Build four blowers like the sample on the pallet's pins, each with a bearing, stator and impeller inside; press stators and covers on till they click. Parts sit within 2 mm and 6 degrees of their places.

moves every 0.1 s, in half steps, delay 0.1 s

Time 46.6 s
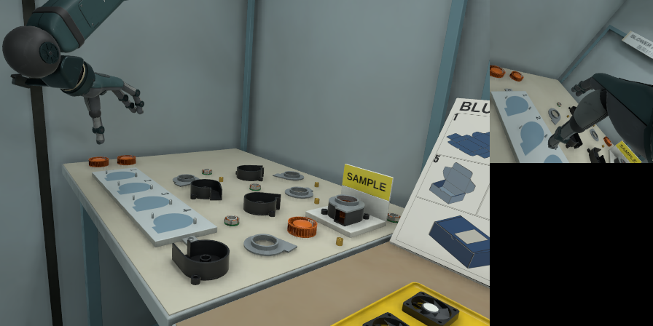C514 R436527437515588544538454580096t515488623i521606624m504606625e445431448

hold
R500506500
R500518500e500518500
R500534500e500536500
R500546500e500546500
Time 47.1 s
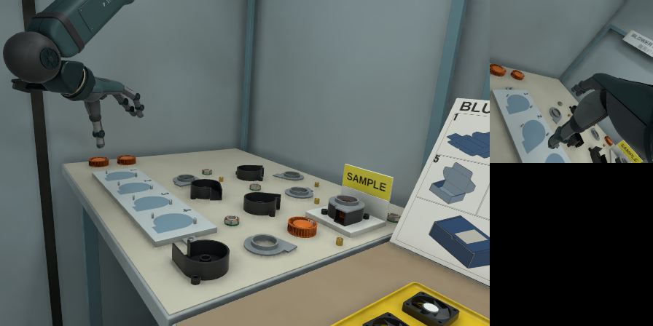C514 R436530437515588544538454580096t515488623i521606624m504606625e445433448

R500550500e501550498
R500548500e501548498
R500538500e500540500
R500524500e501526502
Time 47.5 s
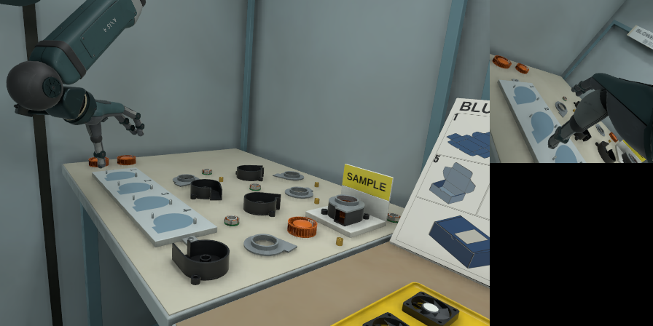C514 R436541437515588544538454580096t515488623i521606624m504606625e445443448

R500508500
hold
hold
hold
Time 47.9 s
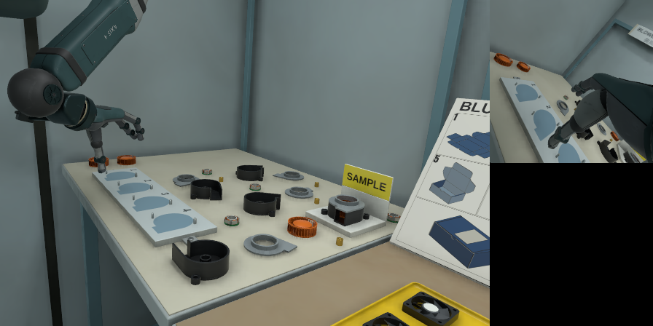C514 R436542437515588544538454580096t515488623i521606624m504606625e445446448

hold
B500500501
B500500506
B500500514
B500500522
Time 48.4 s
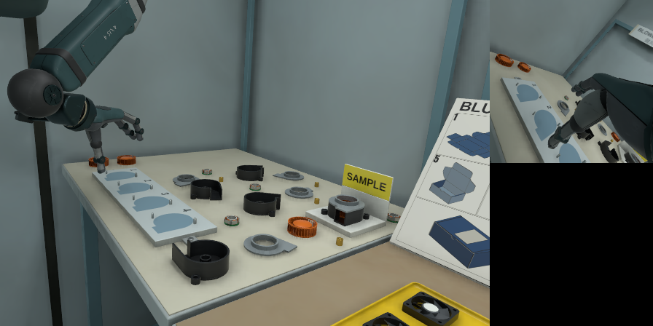C514 R435543438515588544537454581096t515488623i521606624m504606625e444447448

B500500529
B500500536
B500500542
B500500549
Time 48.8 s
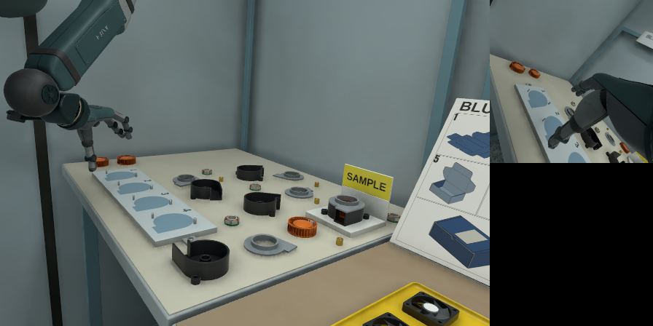C514 R428543441510588545529454584096t515488623i521606624m504606625e437447452

B500500555
R498500499 B500500560
B500500565
B500500570
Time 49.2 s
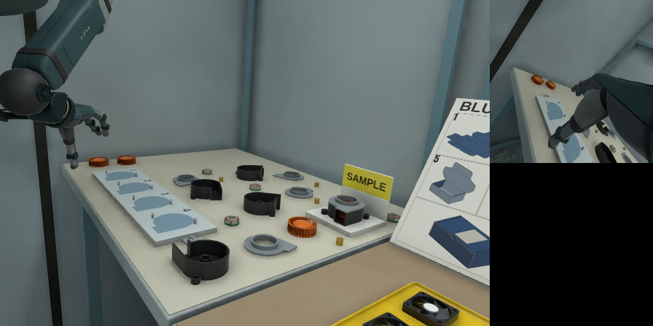C514 R414543445502588547514454587096t515488623i521606624m504606625e422447457

B500500574
B500500577
B500500580
B500500581
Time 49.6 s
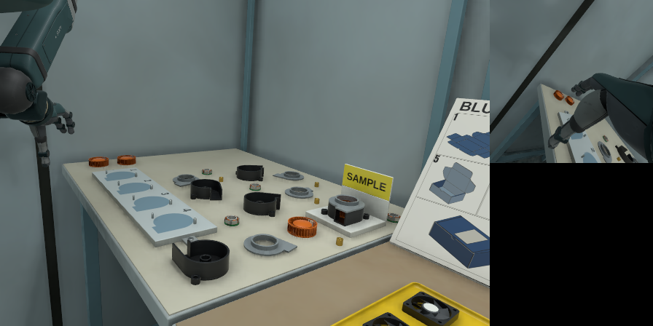C514 R394543446492588546494454588096t515488623i521606624m504606625e400447459

B500500582
B500500583
B500500583
B500500583
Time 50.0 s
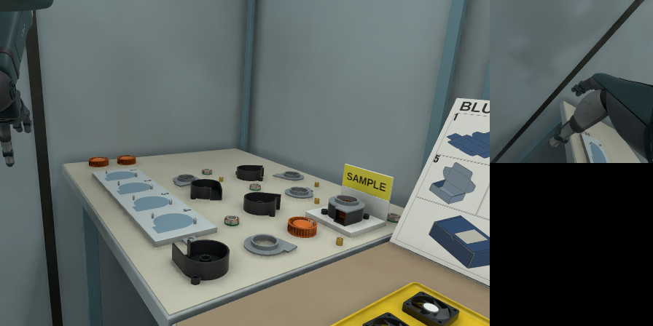C514 R374543442481589542472454584096t515488623i521606624m504606625e376447456

B500500581
B500500578
B500500575
B500500572
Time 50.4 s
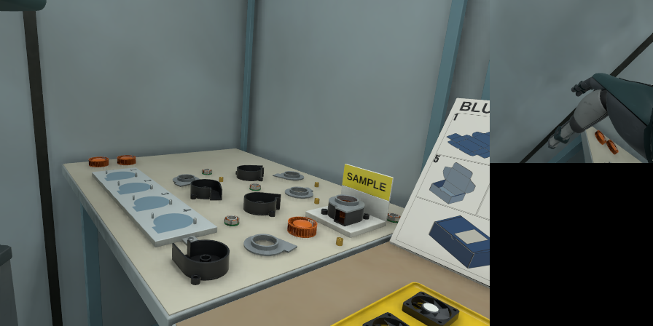C514 R355543433471588536452454575096t515488623i521606624m504606625e354447448

B500500567
B500500563
B500500558
B500500552
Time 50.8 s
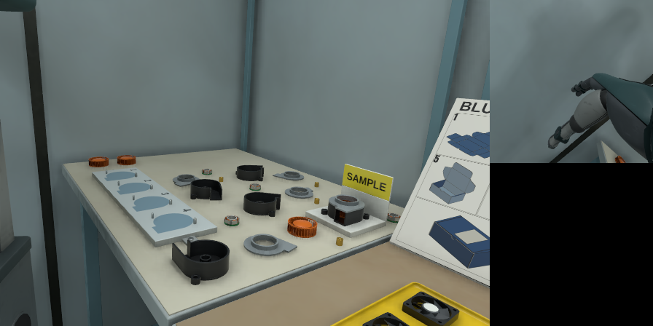C514 R342543423464588530438454564096t515488623i521606624m504606625e337447437

B500500545
B500500539
B500500532
B500500525
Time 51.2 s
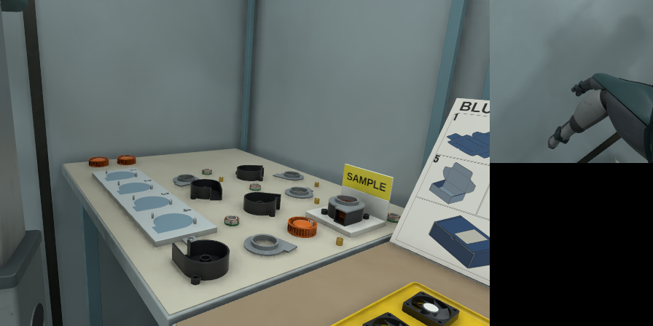C514 R335543415461588525430454555096t515488623i521606624m504606625e327447427

B500500517
R500500502 B500500510
B500500501
B502500491
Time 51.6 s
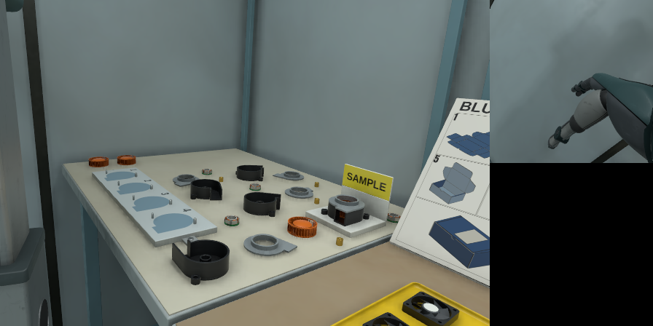C514 R332543412460588523428454552096t515488623i521606624m504606625e324447423

B504500478
R502500502 B506500465
B508500454
B511499445
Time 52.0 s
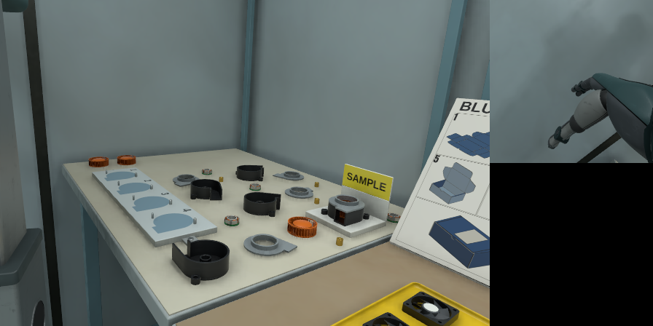C514 R336543419462588526432454557096t515488623i521606624m504606625e327447429

B512499437
R500500502 B513499431
B514499426
B515499424
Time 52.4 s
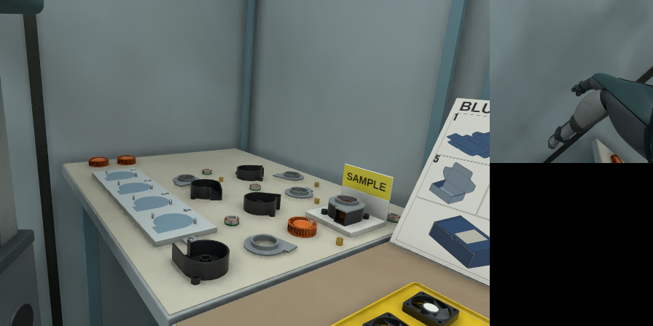C514 R347543436468588533445454569096t515488623i521606624m504606625e339447446

B514499424
B514499426
B513499430
B512499436
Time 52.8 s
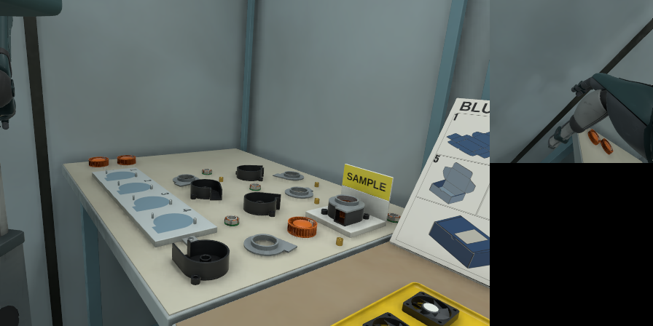C514 R363543452476589540462454580096t515488623i521606624m504606625e358447464

B511499444
B509499454
B507500464
B504500476
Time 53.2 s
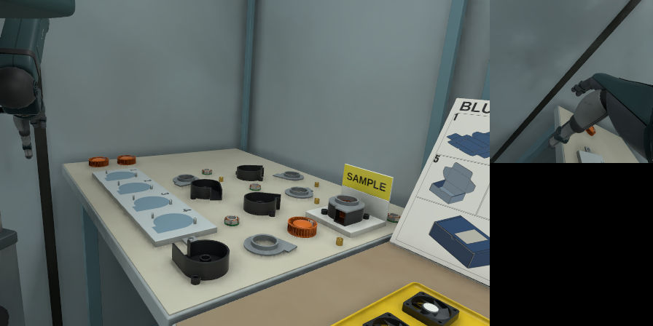C514 R377543461483589543476454585096t515488623i521606624m504606625e375447474

B502500488
R499500498
hold
hold
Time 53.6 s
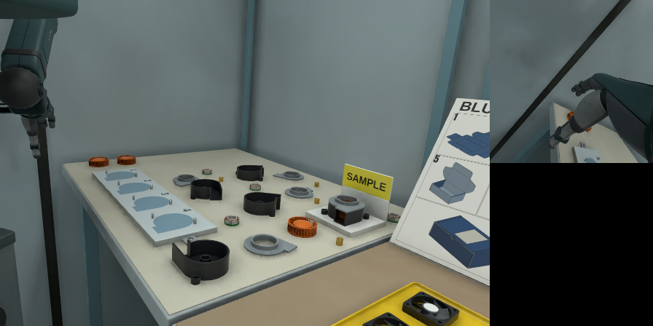C514 R380543462484588544478454586096t515488623i521606624m504606625e380447476

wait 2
Ri499500500m500490500
Ri497500500m500466493
Ri495500500m501446471
Ri495500500m502453457
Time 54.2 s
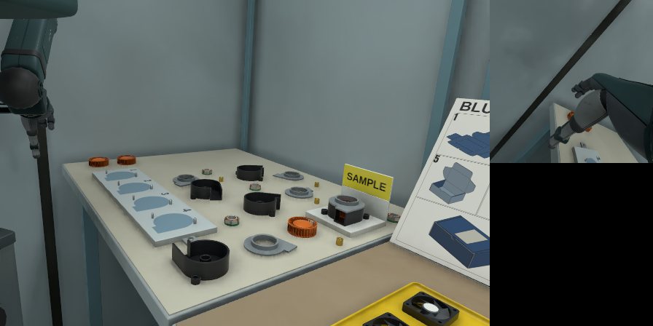C514 R380543462484588544478454586096t515488623i520606624m504591624e380447476

Rm502475463
hold
Rm500498493
Rm500500495
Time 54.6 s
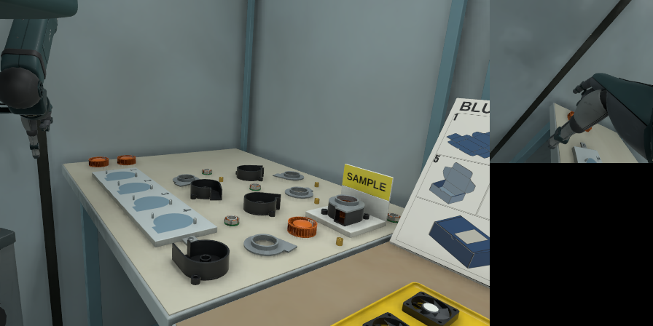C514 R380543462484588544478454586072t515488623i515605624m506544580e380447476

Rm500500496
hold
hold
hold
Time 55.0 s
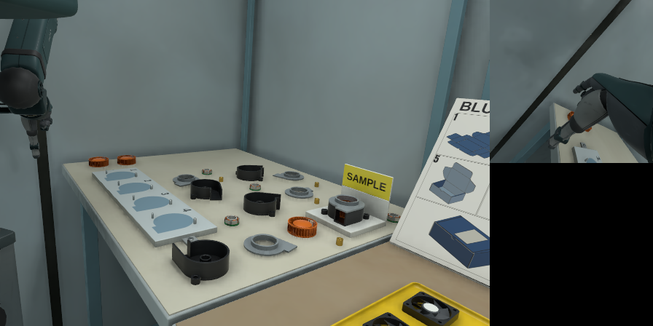C514 R380543462484588544478454586072t515488623i515605624m506544575e380447476

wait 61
R510498500497504500500t500508502i500490502
R522498504493508497500t500511502
R542502507487516495500t500505501i500493501
R563506509481524494500t500508502i500487501m500500498
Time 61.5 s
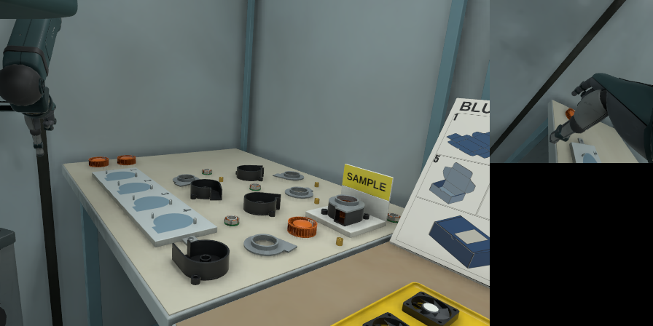C514 R383543463487590541482457588059t515496625i515596626m506544575e382445477

R586506510475534493500t500502500i500499500m500500499
R603502507470540492500t500510501i500492501m500500499
R614498497469542495500t500523500i501479500m500500497
R616494486472544498500t500498500i500500499m500500501
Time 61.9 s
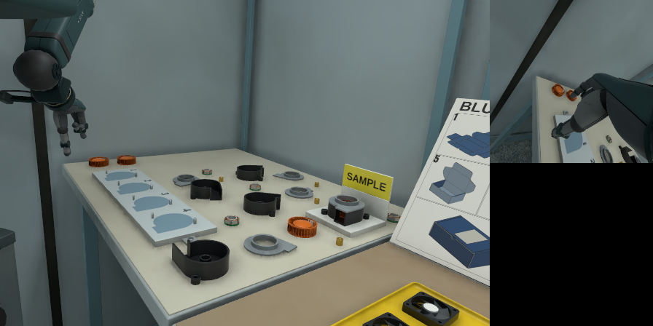C514 R403544464500597524505476597047t515504626i515588627m506544573e404434480

R615492474474544499500t500491498i500512498
R612490464477544502500t500487498
R608490459480544502500
R608492455482544503500
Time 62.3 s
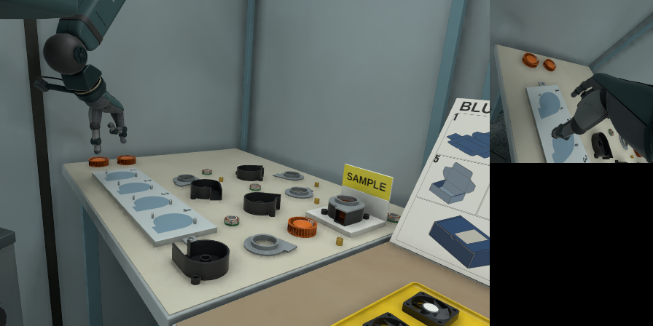C514 R426542457504600505537493593054t515500625i515593625m506544574e433421474

R609492449485544503500
R607486443488544504500
R608480437490544503500
R606476431492546503500
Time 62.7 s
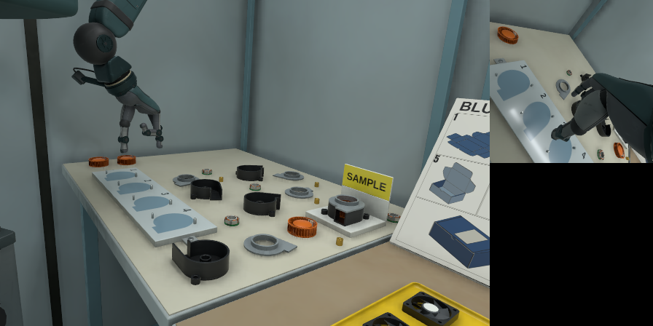C514 R448540446500600494565504576055t515499625i515594625m506544574e458409457

R604470425498548501500
R602464422502550499500
R590464426503546498500
R575466434507540495500
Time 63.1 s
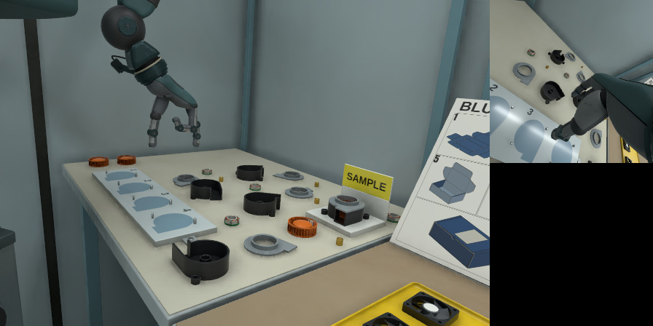C514 R470533431497600495588505548055t515499625i515594625m506544574e472397432

R559470445505532494500
R546476455504524495500
R531484468502516496500
R519490482502510496500
